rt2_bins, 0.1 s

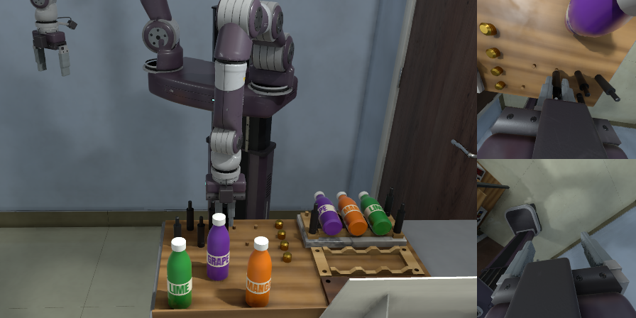R 214 -513 316, 0 0 -100, 0 -100 0, 94. L 397 229 89, -1 0 -100, 52 -85 -1, 19. Base. Camera 1273 692 752, -80 -40 -44, -46 89 4

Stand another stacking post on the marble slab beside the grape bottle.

0 128 128 128 128 128 128 0 120 134 130 128 128 128 255 128 128 128
